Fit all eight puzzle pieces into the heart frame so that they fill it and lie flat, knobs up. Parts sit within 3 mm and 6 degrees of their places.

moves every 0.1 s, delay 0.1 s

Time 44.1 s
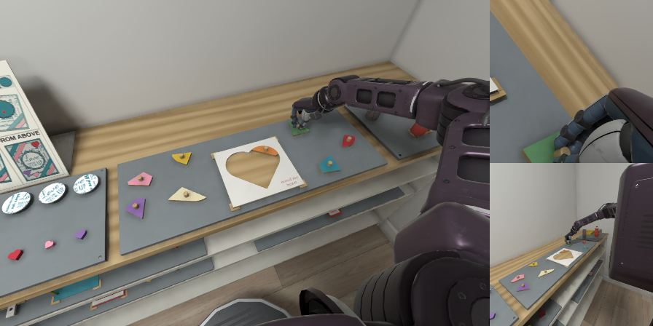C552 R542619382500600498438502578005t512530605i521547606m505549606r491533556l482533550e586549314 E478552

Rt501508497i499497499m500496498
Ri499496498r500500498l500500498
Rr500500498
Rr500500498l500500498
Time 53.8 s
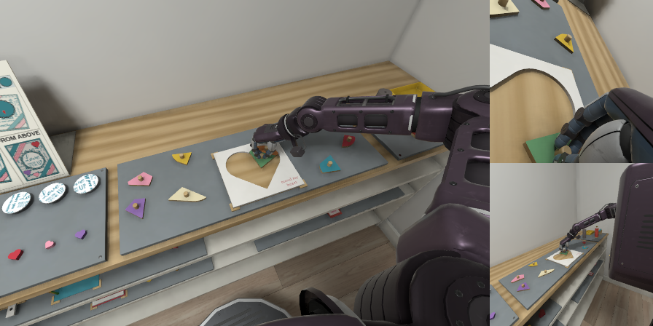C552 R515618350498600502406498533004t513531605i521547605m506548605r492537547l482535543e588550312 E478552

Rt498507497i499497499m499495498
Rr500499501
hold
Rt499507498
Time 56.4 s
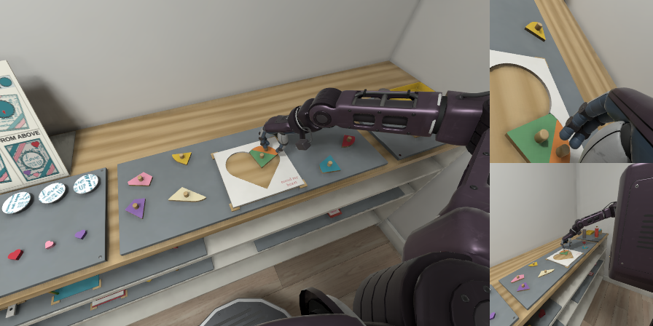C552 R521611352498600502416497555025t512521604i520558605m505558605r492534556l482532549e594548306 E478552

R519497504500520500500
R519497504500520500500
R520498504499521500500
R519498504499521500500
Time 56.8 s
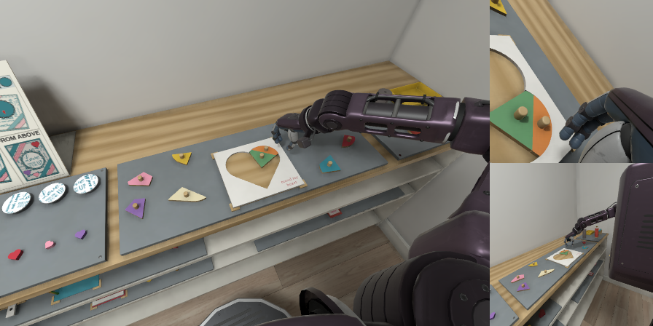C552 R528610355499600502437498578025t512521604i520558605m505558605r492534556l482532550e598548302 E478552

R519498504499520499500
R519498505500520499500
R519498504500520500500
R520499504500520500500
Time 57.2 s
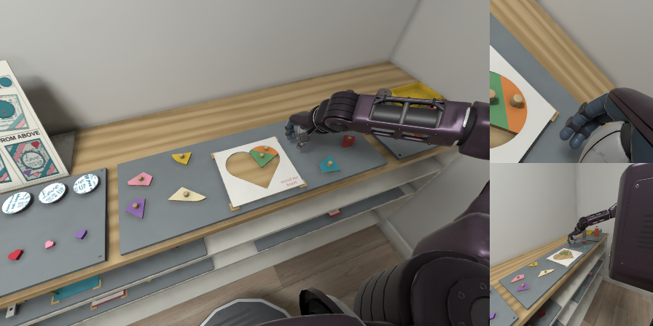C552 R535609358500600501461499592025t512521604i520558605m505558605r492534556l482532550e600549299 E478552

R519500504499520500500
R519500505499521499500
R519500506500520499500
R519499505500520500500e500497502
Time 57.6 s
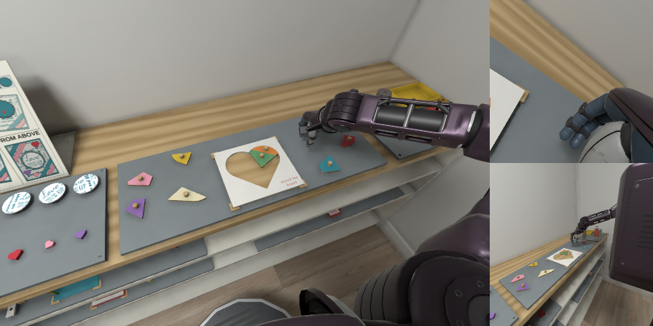C552 R541609361500600500485500599025t512521604i520558605m505558605r492534556l482532550e600549299 E478552

R519499505500520500500
R519499505500521500500
R520501504499520500500
R520500504499520500500
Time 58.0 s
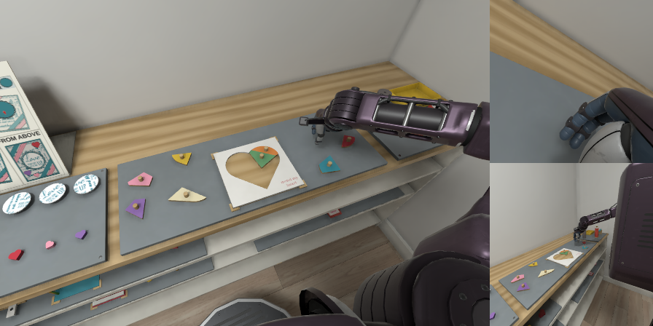C552 R548610365500600500513500599025t512521604i520558605m505558605r492534556l482532550e600548299 E478552

R520500504500520500500
R518500504500520500500
R519501505500520499500
R519501505499520500500
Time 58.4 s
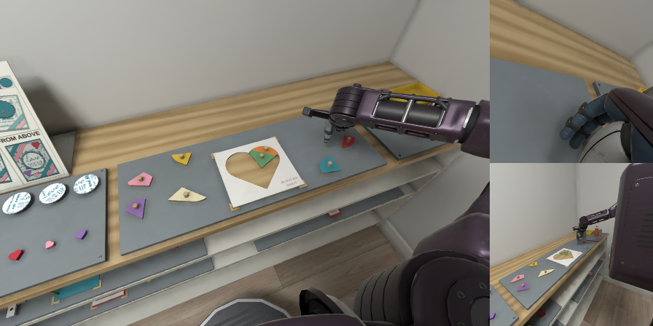C552 R556610368499600500540501592025t512521604i520558605m505558605r492534556l482532550e600549300 E478552

R519501505500520500500
R519502505500521500500
R520502505500520500500
R520502505500520500500e494498508
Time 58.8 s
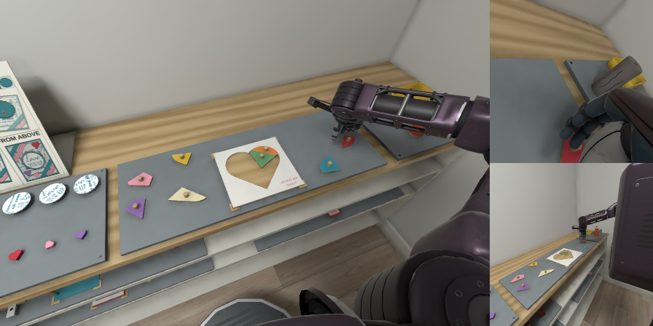C552 R564611372499600499564501577025t512521604i520558605m505558605r492534556l482532550e598549302 E478552

R518502504500520500500
R515502504500518500500
R514504502500515500500
R512504502500512500500
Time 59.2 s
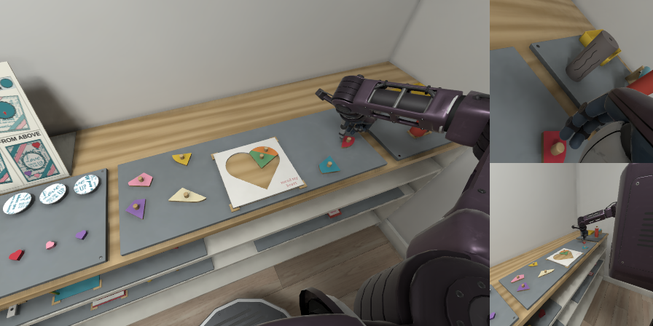C552 R573612376498600499583502555025t512521604i520558605m505558605r492534556l482532550e595548306 E478552

R509505501500509500500
R505506501500506499500
R501508500e496497506
R500509500
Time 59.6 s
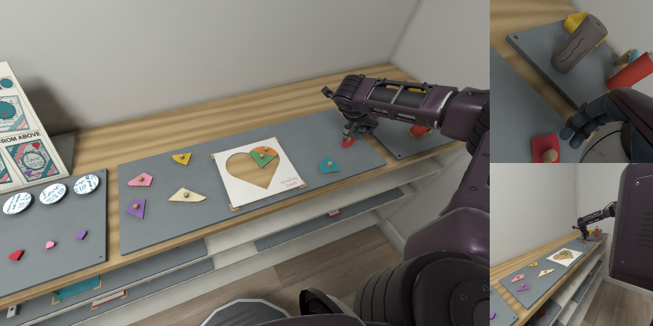C552 R577614377498600500589502546025t512521604i520558605m505558605r492534556l482532550e593548307 E478552

R500507500
R500505499
hold
hold
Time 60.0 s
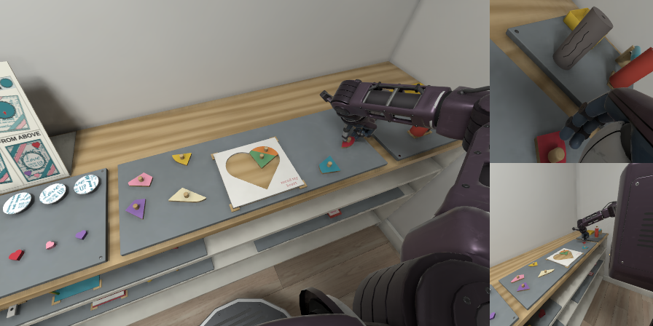C552 R578618377498600500589502545025t512521604i520558605m505558605r492534556l482532550e592548308 E478552

R499500499
hold
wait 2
R500500500
R500501501
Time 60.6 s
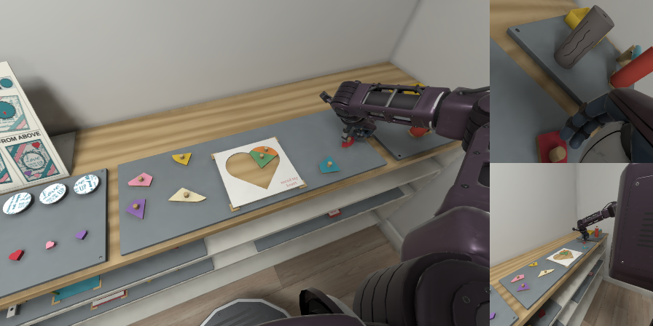C552 R577618377498600500589502545025t512521604i520558605m505558605r492534556l482532550e592548308 E478552

R499502501
R499502501
R499501500
hold
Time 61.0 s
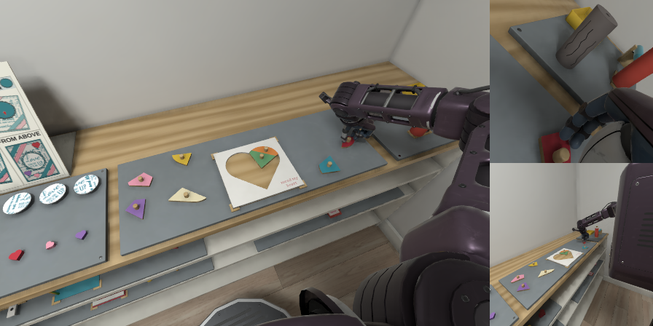C552 R578619378498600500589502545025t512521604i520558605m505558605r492534556l482532550e592548309 E478552

R499500499
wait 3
Rt500505500i500496500m500495500
hold
Ri500495500m500495500
Rt500504500i500495500m500495500
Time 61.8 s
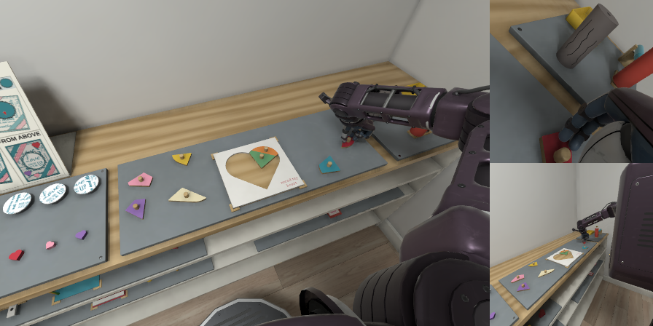C552 R577619378498600500589502545017t512525604i520554605m505554605r492534556l482532550e591548309 E478552

Rt500504500i500495500m500495500
Rt500504500i500495500m500495500
Rt500504500i500495500m500495500
Rt500504500i500495500m500494500
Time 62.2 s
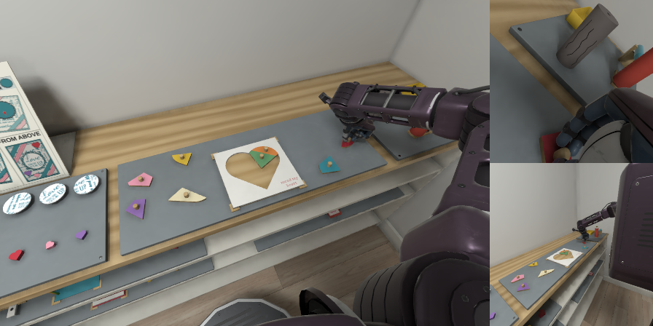C552 R577619378498600500589502545009t513528604i520549605m505549606r492534556l482532550e591548309 E478552

Rt500499500i500494500m500500499
Rt500505498i500498499m500497498l500500499
Rt501509497i499498498m499496497r500500498l501500498
Ri499500499m500497499
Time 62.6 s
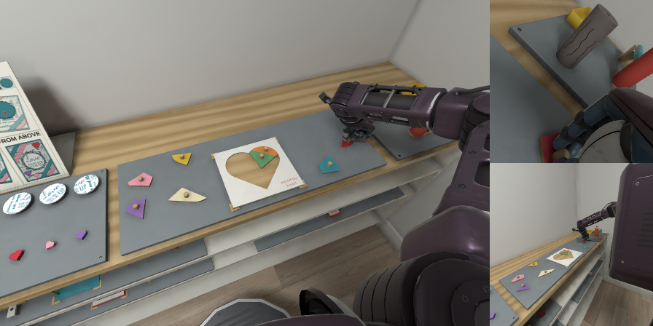C552 R577619378498600500589502545006t512528605i520545606m506547605r492534556l482532550e591548309 E478552

Rt501506498r500500497l501500498
Rt500505499i499498499l500500498
Rr500500498
Rr500500498l500501499
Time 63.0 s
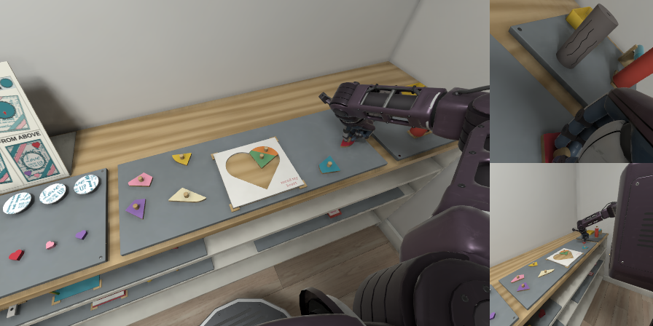C552 R577619378498600500589502545005t513530604i520547606m506548606r492534553l483532548e591548309 E478552

R500498499
R500496500
R500493500r499501499l500501499
R499491499500499500500
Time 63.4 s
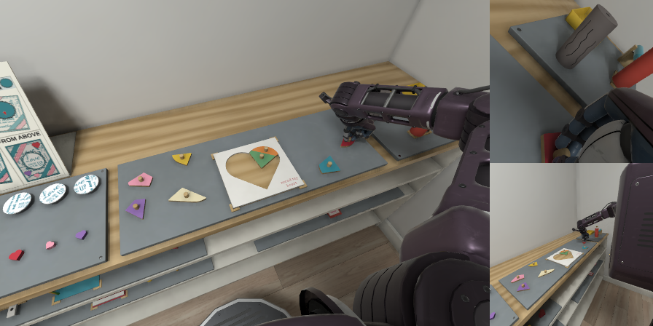C552 R578619378498600500589502545005t513529605i520547605m506548606r492534551l483533547e592548309 E478552

R496490498500496500500
R492489497500493500500
R487490496500488500500
R484492495500483500500
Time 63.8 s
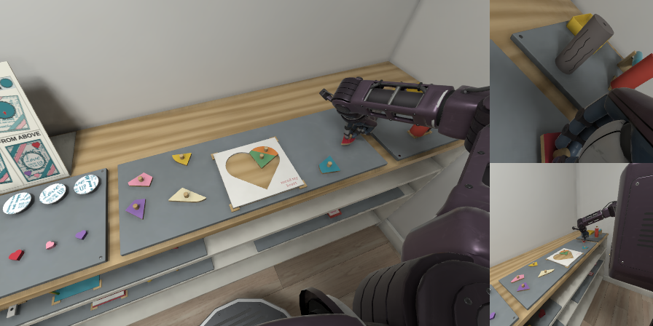C552 R576615377498600499586502551005t513529605i520547605m506548606r491534550l482534546e594547307 E478552

R480493495500477500500
R477493495500473500500
R475493494500470500500
R474494493500470500500
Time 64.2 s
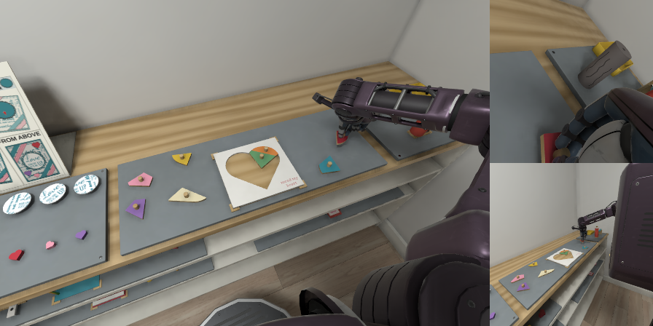C552 R568612374499600499569502572005t513529605i520547605m506548606r491534550l482534546e596547304 E478552

R473495493500469500500
R473496493500469501500
R473497493500469501500t499506498
R472497492500470500500m499496498r500501499l500500499
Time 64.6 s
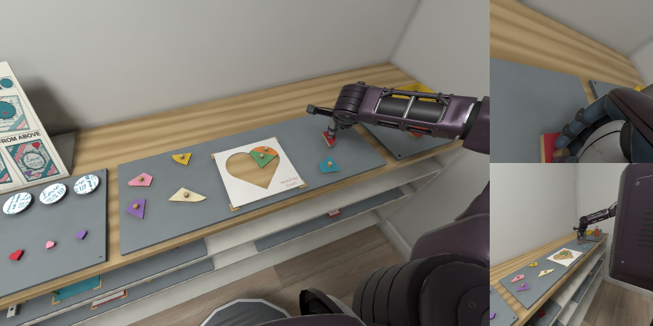C552 R557610369500600498533502594005t513529605i520547605m506548606r491535550l482534546e600547300 E478552

R472497493500470500500t500508497i500497499
R472498493500469500500r500501498
R472498493500469501500t500507498l500500499
R473497493500469501500
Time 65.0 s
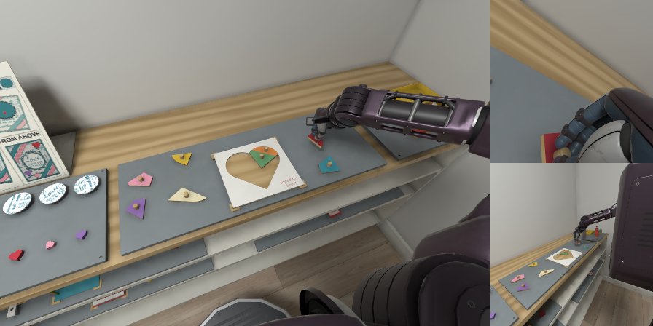C552 R547610364501600498491502600005t513530604i520547605m505548605r491535549l482534545e601548298 E478552

R473497493500469500500
R474497493500469500500
R473498493500469500500
R472498493500469501500
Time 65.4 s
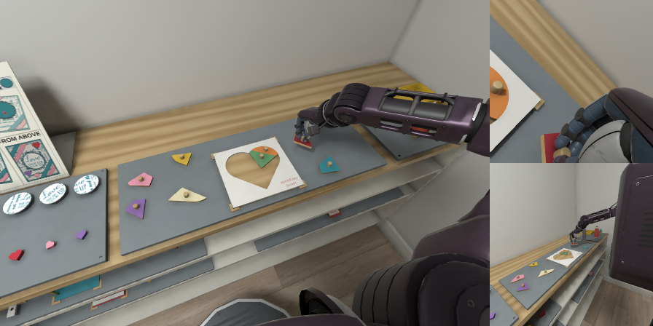C552 R538609359501600499451502587005t513530604i520547605m505548605r491536548l482534544e600547299 E478552

R472499493500469500500
R472499493500469500500
R473500493500469500500
R473500493500469501500
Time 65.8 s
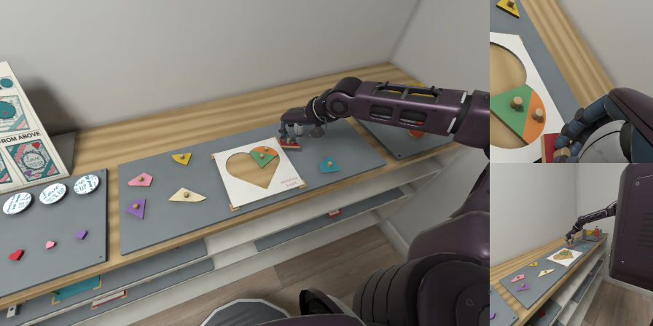C552 R530608356501600499419502559005t513530604i520547605m505548605r491536548l482534544e597547304 E478552

R474500493501469501500
R473501493501468500500
R472501493500469500500
R472501493500469500500
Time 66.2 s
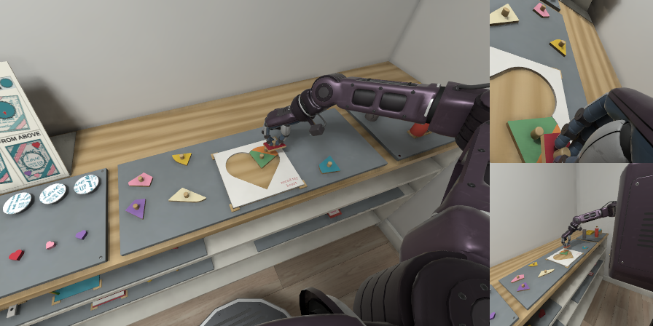C552 R522609353501600500402501521004t513530604i520547605m505548605r491536548l482534544e590548310 E478552

R473501493500469500500
R474501494500469500500e468493523
R473501493500469500500
R473501494501469500500
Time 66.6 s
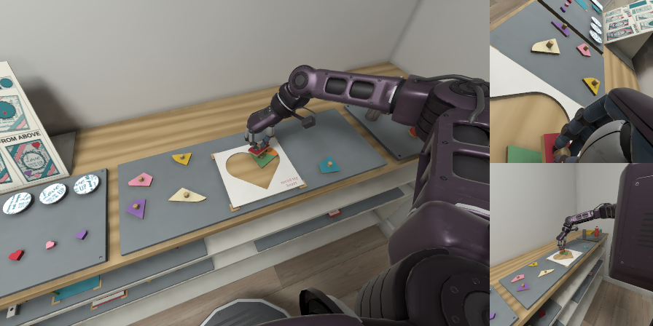C552 R513609351501600500404501473004t513530604i520547605m505548605r491536548l482534544e575548321 E478552

R473503492500469500500
R475504493500471500500
R478505493500475500500e466504512
R481506494500479500500
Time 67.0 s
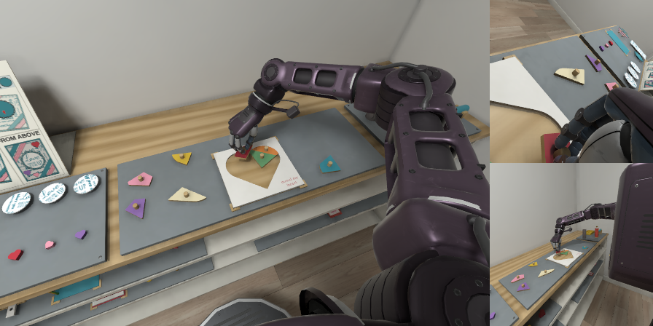C552 R505610351501600500420501440004t513530604i520547605m505548605r491536548l482534544e565550326 E478552

R486507495500484500500
R490507497501489500500
R495506498501494500500
R498506499
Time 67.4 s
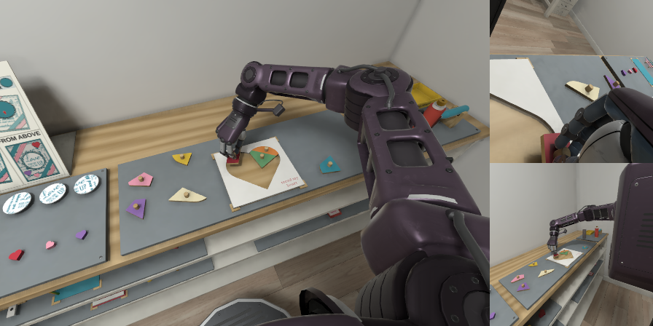C552 R500613350500600500436500423004t513530604i520547605m505548605r491536548l482534544e554552328 E478552

R500505499
R499504499
R499503499
hold
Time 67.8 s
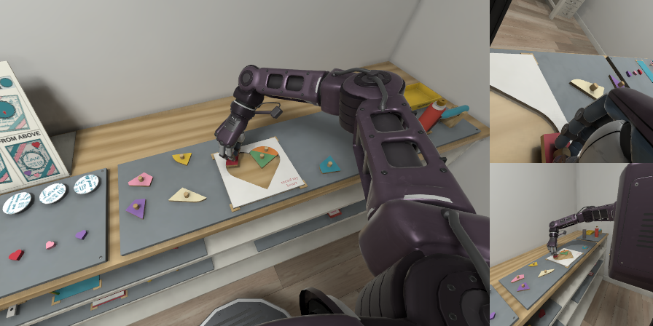C552 R499615350500600501438501422004t513530604i520547605m505548605r491536548l482534544e553554329 E478552

R500501499
hold
hold
hold
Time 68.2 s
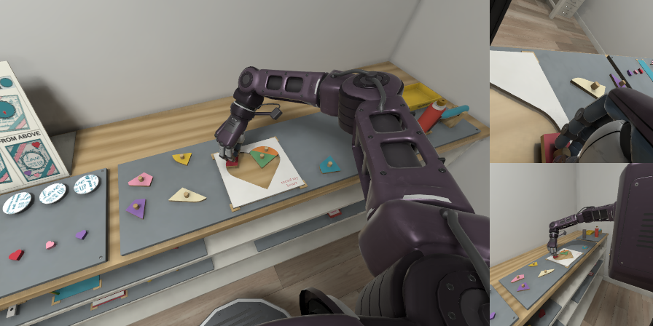C552 R499616351500600501438501422004t513530604i520547605m505548605r491536548l482534544e553554329 E478552

R500499499500499501500
R500499499500498502500
R500500499500498502500
R500500499500498502500
R500500499500497502500
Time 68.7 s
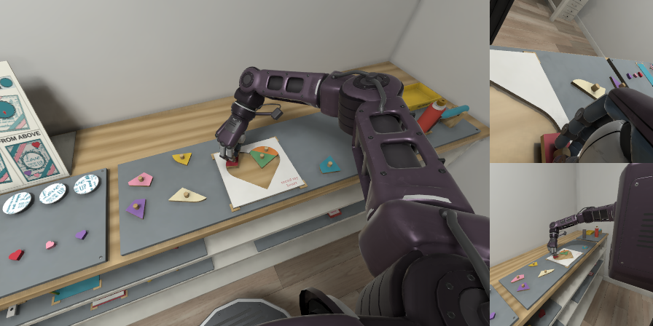C552 R500616351498600500439499420004t513530604i520547605m505548605r491536548l482534544e553555329 E478552

R500500499500498502500
hold
R500501499500500501500
R499502499
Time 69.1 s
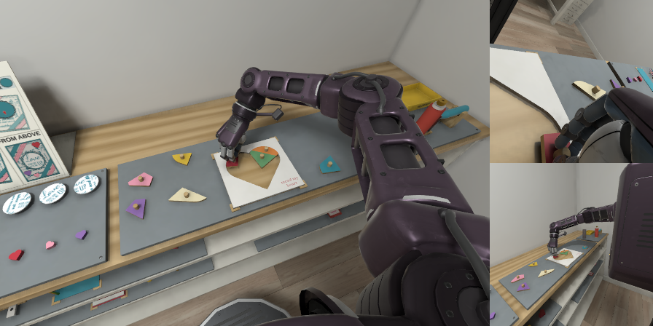C552 R500617351495600500441498419004t513530604i520547605m505548605r491536548l482534544e553555328 E478552

R499502499
R499502498
hold
hold
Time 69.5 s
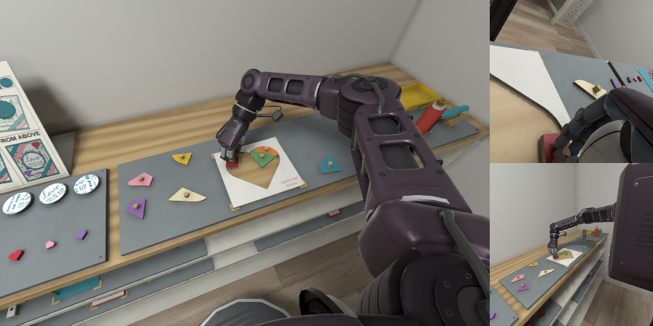C552 R500618351495600500441497419004t513530604i520547605m505548605r491536548l482534544e553556328 E478552

hold
hold
R499500499500499500500t499506498i499496499m500495498
R499500500
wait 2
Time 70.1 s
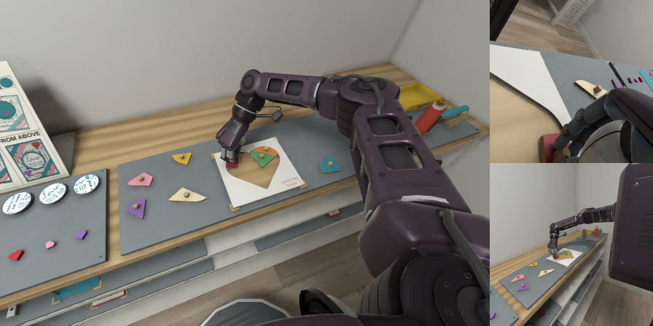C552 R499618351495600500442497419004t512530604i520546605m505547605r491536548l482534544e552556328 E478552

R499500499
hold
hold
R500500499
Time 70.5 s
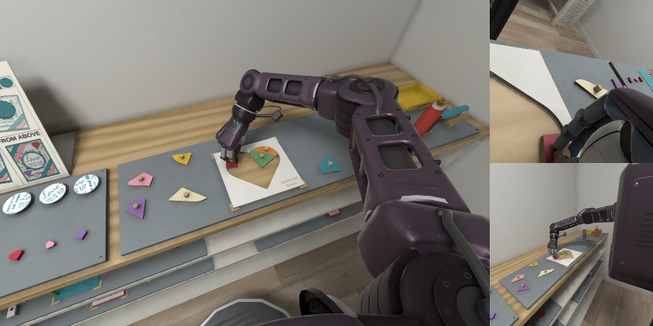C552 R499618351495600500442497419004t512530604i520546605m505547605r491536548l482534544e552556328 E478552

Rt500506498i499498499m500497498
Rt500505499m500497499
Rr500500501l501500501
hold
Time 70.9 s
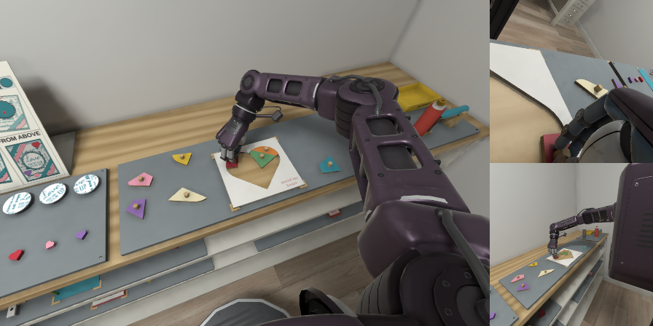C552 R499618351495600500442497419005t512530604i520546605m505547605r491536548l482534544e552557328 E478552

hold
Rt500502499i500499500m500498499
Rt500500499i501500500m500500499r500500499l500500499
R499499499t500498500i500502500m500502500
Rt500496500i500504500m500504500
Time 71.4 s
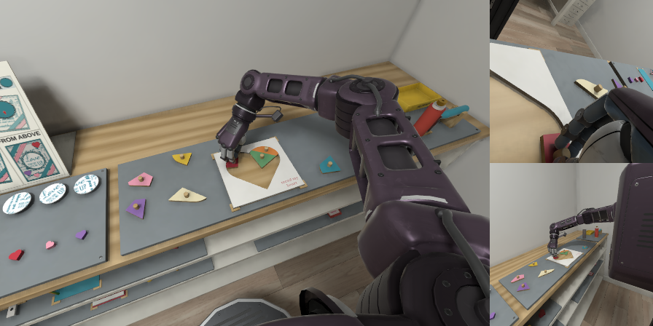C552 R499618351495600500442497419006t512529604i520547605m505548605r491535549l482534545e552557328 E478552

Rt500494500i500507500m500507500r500500501l500500501
R500499499t500496500i500506500r500498503l500499503
Rm500503500r500497503
Rr500498503
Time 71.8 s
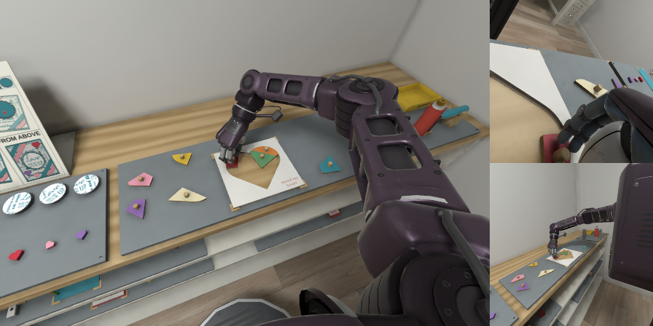C552 R499618351495600500442497419018t512524604i520553605m505555605r492534551l482534546e552557328 E478552

Rr500500502l500500501
Rr500500502l500500501
Rl500500501
Rt500501500r500500502l500500501
Rr500501502l501500502
R499499499
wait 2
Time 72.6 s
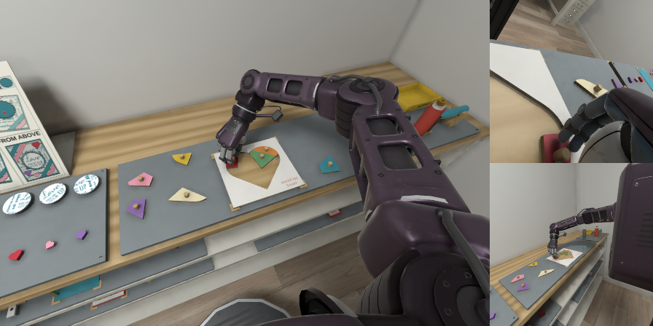C552 R499618351495600500442497419018t512524604i520554605m505555606r492534555l482533550e552557328 E478552

hold
R500498499t500496500i500504500m500503500
R500495499
R500493499i500503500
R500491499
R502491499
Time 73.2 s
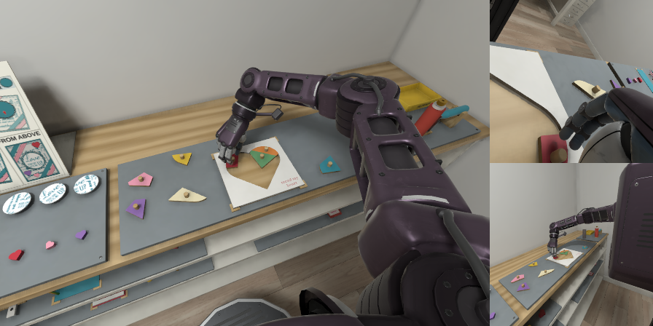C552 R499617351495600500442497419024t512521604i520558605m505557606r492534555l482533550e553556328 E478552

R506490498500501499500
R513490497500504499500e517490497
R521490497500506499500
R528491497500507499500
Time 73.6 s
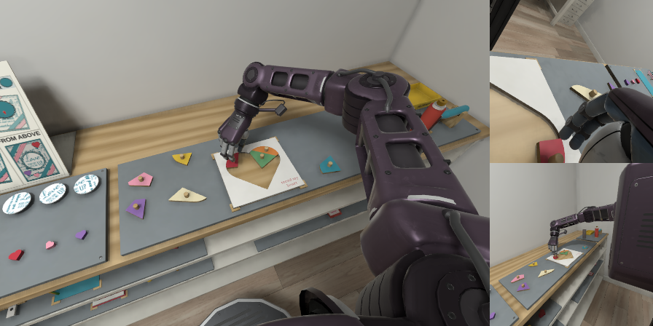C552 R502613351496600500440498420025t512521604i520558605m505557606r492534555l482533550e556553328 E478552

R533491497500509499500
R537493497500510499500
R540494497500510499500
R542496497500510499500e535494482
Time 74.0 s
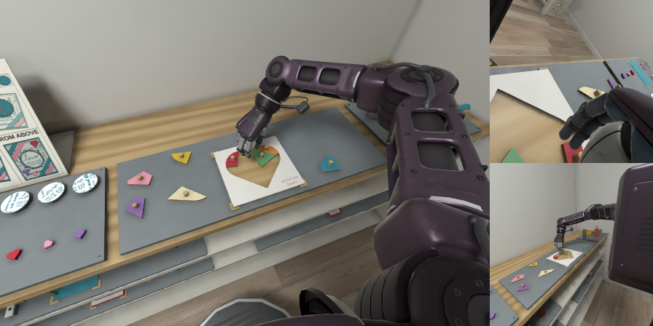C552 R514609350497600501431498427025t512521604i520558605m505557606r492534555l482533550e569549324 E478552

R541497496500511499500
R539499496500511499500
R540501496500511498500
R540502496499510498500
